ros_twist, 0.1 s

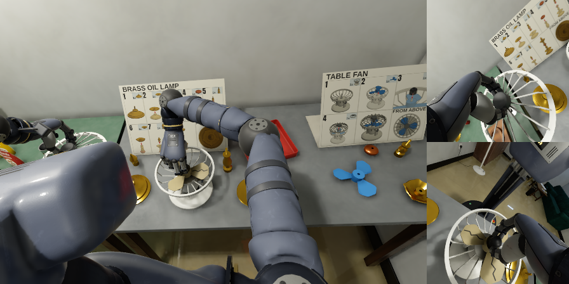R 475 33 162, 0 0 -100, -100 -4 0, 22, tips 15 28 124, 24 65 125, 7 66 125, -10 40 65, -21 39 59. L 450 370 287, 0 -1 -100, -100 0 0, 32, tips 14 -21 124, 24 -69 126, 6 -68 126, -10 -43 56, -22 -42 51. Camera 28 -159 820, 64 12 -76, 8 -99 -8

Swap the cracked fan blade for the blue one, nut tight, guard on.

right_twist: {linear: {x: 0.000, y: 0.000, z: 0.000}, angular: {x: 0.00, y: -0.01, z: 1.01}}
right_gripper: {position: 0.005}
right_thumb: {thumb_x: 0.002, thumb_y: 0.017, thumb_z: -0.005}
right_index: {index_x: -0.001, index_y: -0.020, index_z: -0.004}
right_middle: {middle_x: 0.004, middle_y: -0.012, middle_z: -0.002}
right_ring: {ring_x: 0.000, ring_y: 0.000, ring_z: -0.016}
right_little: {little_x: 0.000, little_y: 0.000, little_z: 0.000}
left_twist: {linear: {x: 0.000, y: 0.000, z: 0.000}, angular: {x: 0.00, y: 0.00, z: 0.00}}
left_gripper: {position: 0.017}
left_thumb: {thumb_x: 0.000, thumb_y: 0.000, thumb_z: 0.000}
left_index: {index_x: 0.000, index_y: 0.000, index_z: 0.000}
left_middle: {middle_x: 0.000, middle_y: 0.000, middle_z: 0.000}
left_ring: {ring_x: 0.000, ring_y: 0.000, ring_z: 0.000}
left_little: {little_x: 0.000, little_y: 0.000, little_z: 0.000}
